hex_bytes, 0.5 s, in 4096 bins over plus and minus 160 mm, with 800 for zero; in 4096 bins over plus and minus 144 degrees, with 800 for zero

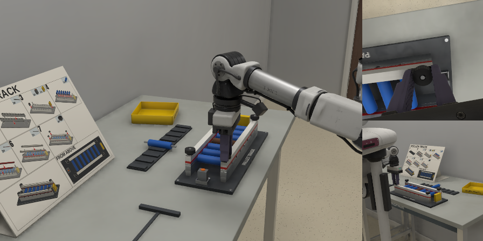R 110 450 1005, 0 100 1, -30 1 -95, 26. Base. Camera 1354, 0 34 94, 100 1 0

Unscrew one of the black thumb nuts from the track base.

7F97FF7FD7FC7FF53CD9C800800800
